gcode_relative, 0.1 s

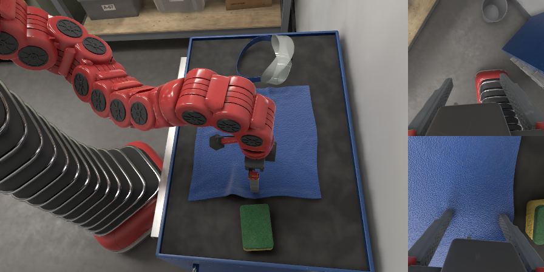R 370 -617 15, 1 -1 -100, -76 -65 0, 80. L 655 169 211, 0 0 -100, 0 -100 0, 80. Camera 174 -816 719, 20 45 -87, 76 -63 -15

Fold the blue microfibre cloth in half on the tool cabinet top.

T1 G91 G1 X0.8 Y-1.1 Z6.0 A-2.1 B-2.2 C0.2 S80.0
T2 G91 G1 X0.0 Y0.2 Z0.0
